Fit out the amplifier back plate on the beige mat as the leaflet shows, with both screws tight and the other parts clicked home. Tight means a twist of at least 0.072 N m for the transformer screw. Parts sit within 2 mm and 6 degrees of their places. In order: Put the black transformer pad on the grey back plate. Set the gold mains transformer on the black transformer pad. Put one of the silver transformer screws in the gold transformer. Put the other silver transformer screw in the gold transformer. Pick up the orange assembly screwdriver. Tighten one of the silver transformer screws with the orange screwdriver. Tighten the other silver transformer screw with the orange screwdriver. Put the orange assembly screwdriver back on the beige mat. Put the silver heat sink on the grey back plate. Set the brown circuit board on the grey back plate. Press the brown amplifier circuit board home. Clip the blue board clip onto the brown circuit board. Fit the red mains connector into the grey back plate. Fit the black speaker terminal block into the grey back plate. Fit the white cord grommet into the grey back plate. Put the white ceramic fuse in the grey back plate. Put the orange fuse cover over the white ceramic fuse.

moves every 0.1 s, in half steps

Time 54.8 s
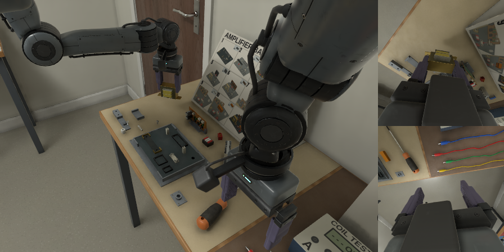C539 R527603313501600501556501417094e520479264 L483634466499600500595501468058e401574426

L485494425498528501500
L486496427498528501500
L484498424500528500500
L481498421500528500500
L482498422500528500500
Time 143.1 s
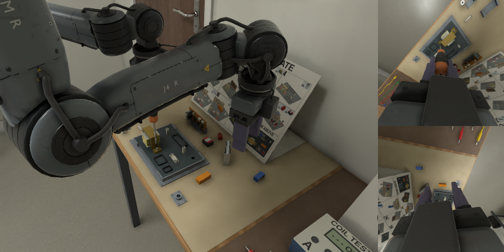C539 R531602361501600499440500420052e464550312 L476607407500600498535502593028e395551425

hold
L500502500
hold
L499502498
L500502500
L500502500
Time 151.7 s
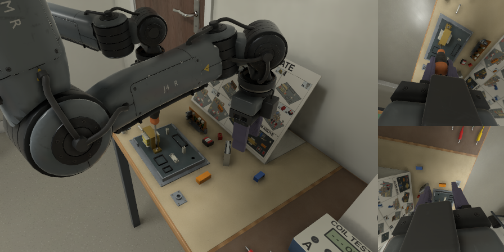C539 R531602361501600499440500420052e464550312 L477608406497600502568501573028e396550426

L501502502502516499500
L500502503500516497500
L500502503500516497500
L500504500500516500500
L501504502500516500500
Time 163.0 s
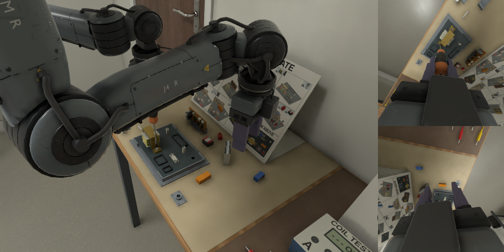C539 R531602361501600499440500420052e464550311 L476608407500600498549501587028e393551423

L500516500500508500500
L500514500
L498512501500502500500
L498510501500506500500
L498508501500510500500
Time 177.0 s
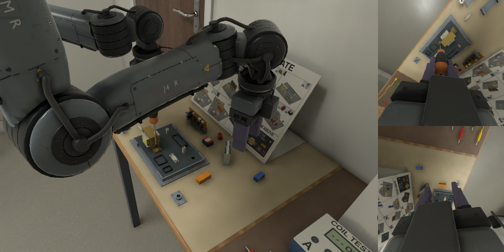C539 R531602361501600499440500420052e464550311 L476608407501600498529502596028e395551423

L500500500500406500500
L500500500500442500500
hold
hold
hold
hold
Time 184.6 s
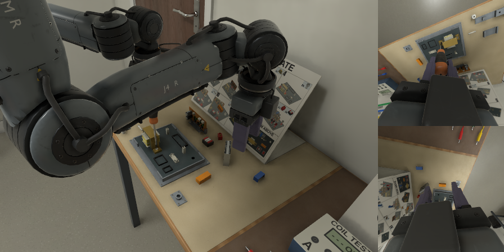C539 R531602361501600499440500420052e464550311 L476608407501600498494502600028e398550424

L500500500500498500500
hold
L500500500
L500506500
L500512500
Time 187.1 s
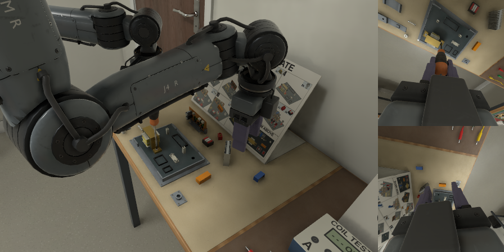C539 R531602361501600499440500420052e464550311 L477609406497600499578502438028e387551419

L501506502500588497500
L503506500500588497500
L503506500500588497500
L502508499500588497500
L502506499500588497500
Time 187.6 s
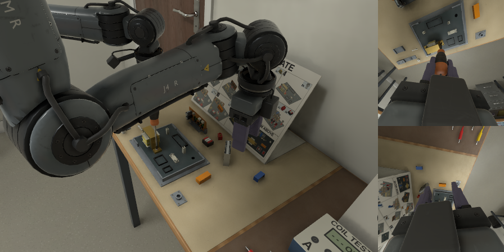C539 R531602361501600499440500420052e464550311 L476609406498600502498501400028e387551418

L499506498499590496500
L499506498499588496500
L502506499499588498500
L503508497499588498500
L500508500497588497500
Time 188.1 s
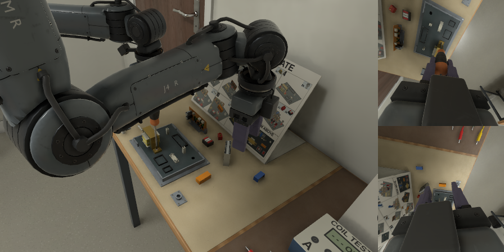C539 R531602361501600499440500420052e464550311 L476609406499600501424500435028e390551416

L497506497499588496500
L499506496500590497500
L500506497499590498500
L499508498499582498500
L499508498499550498500
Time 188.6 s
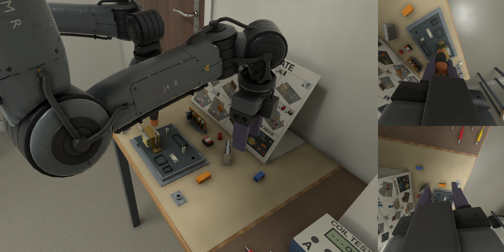C539 R531602361501600499440500420052e464550311 L475610407501600501400501508028e393551416

L499508498499518498500
hold
hold
L499502498499492498500
L499496498499484498500
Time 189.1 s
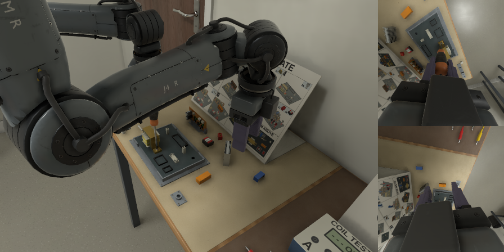C539 R531602361501600499440500420052e464550311 L475609406501600501400501507028e393551416

L501492502497482500500
L501490502497476500500
L500494500500446500500
L498500501501414502500
L501500502501402502500
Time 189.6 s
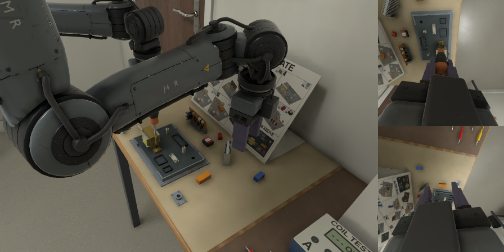C539 R531602361501600499440500420052e464550311 L475608406500600501410501456028e390551415

L501498502500398500500
L500500500500398500500
L499500498500400500500
L502498499500400500500
L500500500500398500500
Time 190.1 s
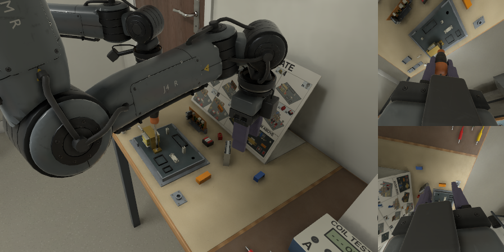C539 R531602361501600499440500420052e464550311 L476608406499600501488501401028e387551417

L498502501500398500500
L498502501500398500500
L498500501500398500500
L502498499501398502500
L500500497501400502500
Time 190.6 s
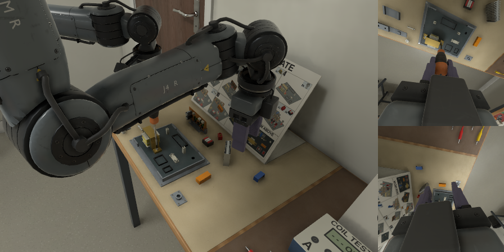C539 R531602361501600499440500420052e464550311 L477608406498600500576501435028e387551420

L500500500500400500500
L498500501500398500500
L500500500500398500500
L500498500500400500500
L500498500500398500500
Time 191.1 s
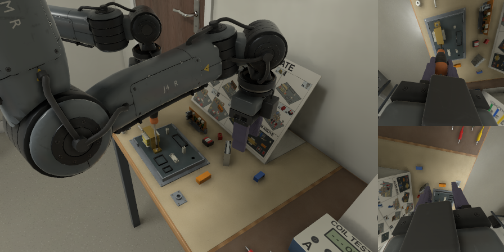C539 R531602361501600499440500420052e464550311 L477608407499600498596501528028e389551422

L502500499501398502500
L500500497501398502500
L500498500500398500500
L499498498500398500500
L499500498500400500500
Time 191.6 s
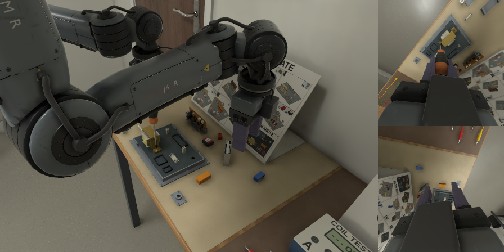C539 R531602361501600499440500420052e464550311 L476608407501600498529502596028e395551423

L500500500500406500500
L498500501500442500500
hold
L503500500500498503500
hold
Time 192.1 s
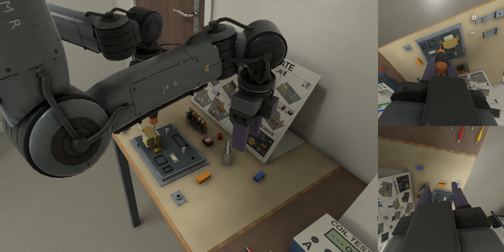C539 R531602361501600499440500420052e464550311 L476608407501600498494502600028e398550423

hold
hold
L499506498
L500512500
L499512498
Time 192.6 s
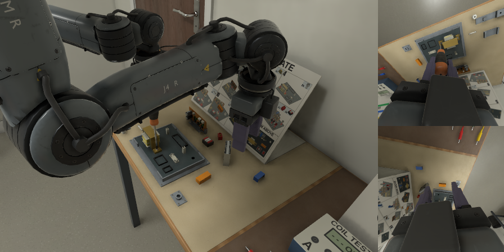C539 R531602361501600499440500420052e464550311 L476609407501600499494501600028e398550422

L499510498
L494512500499504498500
L494508500500510500500
L496508501498520501500
L494506500500534500500
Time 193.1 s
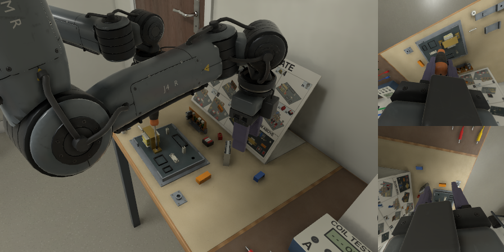C539 R531602361501600499440500420052e464550311 L476610407501600498502502600028e397550421

L494506500500558500500
L497506500501578502500
L498506501501586502500
L498506501501588502500
L497506503500588500500
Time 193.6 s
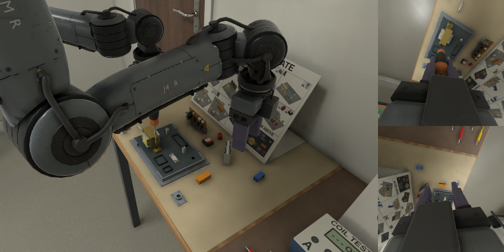C539 R531602361501600499440500420052e464550311 L477610407500600498572502569028e392551421

L497508503502588499500
L497508503502588499500
L500508503502590499500
L500506503502588499500
L501506502502588499500
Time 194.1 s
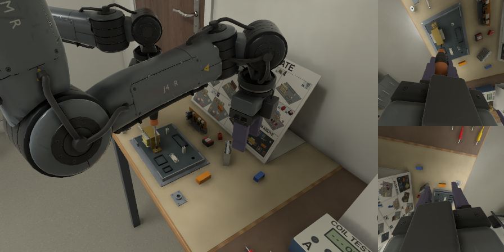C539 R531602361501600499440500420052e464550311 L477610407498600497600502492028e388551420

L500506500503588497500
L500506500503588497500
L501508502500588497500
L503506503500588497500
L503506500500588497500
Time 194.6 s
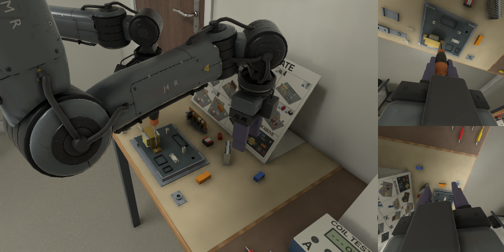C539 R531602361501600499440500420052e464550311 L476610406497600500567502426028e387551419

L503506500500588497500
L503506497500588497500
L502506499499590496500
L502506499499590496500
L500506497499588496500
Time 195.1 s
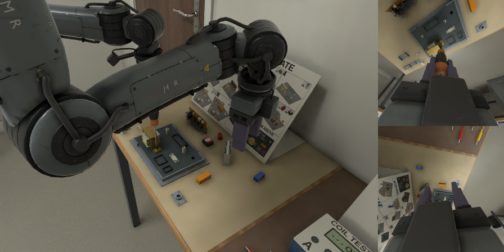C539 R531602361501600499440500420052e464550311 L476610406498600502480501402028e388551418

L502506499497588497500
L502506499497588497500
L502508496499588498500
L500506497499588498500
L499506498497588497500
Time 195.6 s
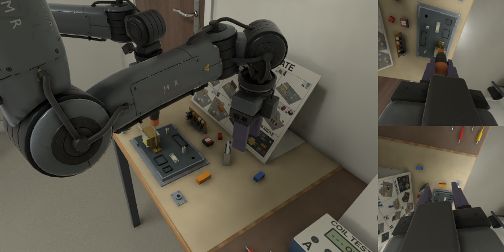C539 R531602361501600499440500420052e464550311 L476610406500600502414501449028e390551417

L499506498497588497500
L500508497499590498500
L500508497499582498500
L497508497499550498500
L499508498499518498500
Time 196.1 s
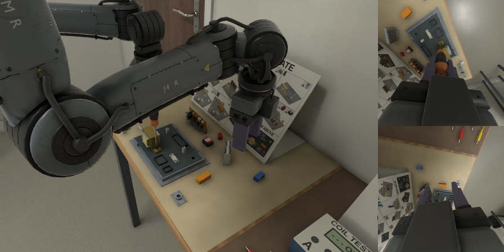C539 R531602361501600499440500420052e464550311 L476610406501600501400501509028e394551416

hold
hold
L497502497499494498500
L496496498497486497500
L499494498499482498500
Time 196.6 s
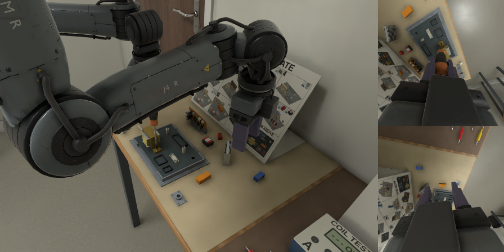C539 R531602361501600499440500420052e464551311 L475609406502600501400502504028e392551416

L503492497498476501500
L505494496500446500500
L500498500500414500500
L498500504500400500500
L500498503500398500500
